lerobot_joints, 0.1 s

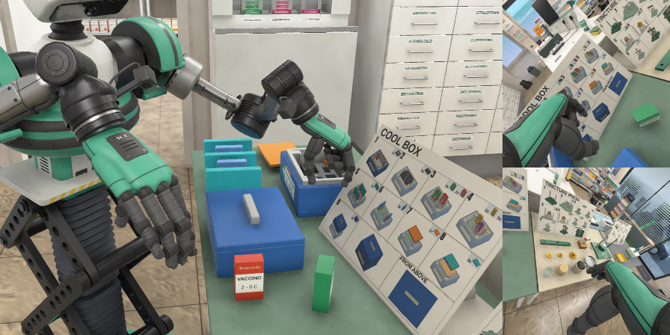R joints 76 59 -48 110 -118 90 -139, 529 -250 310, 0 0 -100, 100 0 0, 96, tips 15 -12 123, 21 106 124, 4 106 125, -13 107 122, -28 104 102. L joints 54 33 -36 107 23 -108 59, 548 203 215, -1 0 -100, -89 -45 1, 32, tips 15 -14 124, 15 -79 126, 6 -44 74, -10 -40 66, -21 -39 60. Torso joints 276. Base. Camera 922 -587 630, -53 74 -41, 81 59 1
{"right_j1.pos": 75.9, "right_j2.pos": 58.9, "right_j3.pos": -48.3, "right_j4.pos": 110.1, "right_j5.pos": -117.5, "right_j6.pos": 89.6, "right_j7.pos": -139.1, "right_grip.pos": 100, "right_thumb_x.pos": 14.9, "right_thumb_y.pos": -12.0, "right_thumb_z.pos": 123.1, "right_index_x.pos": 21.1, "right_index_y.pos": 105.7, "right_index_z.pos": 124.2, "right_middle_x.pos": 4.0, "right_middle_y.pos": 106.2, "right_middle_z.pos": 125.3, "right_ring_x.pos": -12.5, "right_ring_y.pos": 106.7, "right_ring_z.pos": 121.6, "right_little_x.pos": -28.2, "right_little_y.pos": 104.4, "right_little_z.pos": 102.2, "left_j1.pos": 54.0, "left_j2.pos": 33.1, "left_j3.pos": -36.1, "left_j4.pos": 107.1, "left_j5.pos": 23.3, "left_j6.pos": -108.2, "left_j7.pos": 58.8, "left_grip.pos": 33, "left_thumb_x.pos": 15.0, "left_thumb_y.pos": -14.4, "left_thumb_z.pos": 124.2, "left_index_x.pos": 14.8, "left_index_y.pos": -79.1, "left_index_z.pos": 125.5, "left_middle_x.pos": 6.2, "left_middle_y.pos": -43.8, "left_middle_z.pos": 74.3, "left_ring_x.pos": -9.8, "left_ring_y.pos": -40.2, "left_ring_z.pos": 66.0, "left_little_x.pos": -21.4, "left_little_y.pos": -39.2, "left_little_z.pos": 59.7, "t1.pos": 275.9, "forward.pos": 0.0, "left.pos": 0.0, "turn_left.pos": 0.0}

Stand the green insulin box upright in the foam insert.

{"right_j1.pos": 75.9, "right_j2.pos": 58.9, "right_j3.pos": -48.3, "right_j4.pos": 110.1, "right_j5.pos": -117.5, "right_j6.pos": 89.5, "right_j7.pos": -139.1, "right_grip.pos": 100, "right_thumb_x.pos": 14.9, "right_thumb_y.pos": -11.9, "right_thumb_z.pos": 123.1, "right_index_x.pos": 21.1, "right_index_y.pos": 105.6, "right_index_z.pos": 124.3, "right_middle_x.pos": 3.9, "right_middle_y.pos": 106.2, "right_middle_z.pos": 125.3, "right_ring_x.pos": -12.6, "right_ring_y.pos": 106.7, "right_ring_z.pos": 121.6, "right_little_x.pos": -28.2, "right_little_y.pos": 104.3, "right_little_z.pos": 102.2, "left_j1.pos": 58.3, "left_j2.pos": 24.7, "left_j3.pos": -41.0, "left_j4.pos": 98.4, "left_j5.pos": 20.0, "left_j6.pos": -104.9, "left_j7.pos": 58.5, "left_grip.pos": 34, "left_thumb_x.pos": 15.0, "left_thumb_y.pos": -14.3, "left_thumb_z.pos": 124.2, "left_index_x.pos": 14.6, "left_index_y.pos": -79.5, "left_index_z.pos": 124.9, "left_middle_x.pos": 6.5, "left_middle_y.pos": -43.8, "left_middle_z.pos": 74.7, "left_ring_x.pos": -9.8, "left_ring_y.pos": -40.2, "left_ring_z.pos": 66.6, "left_little_x.pos": -21.4, "left_little_y.pos": -39.1, "left_little_z.pos": 60.1, "t1.pos": 275.9, "forward.pos": 0.0, "left.pos": 0.0, "turn_left.pos": 0.0}
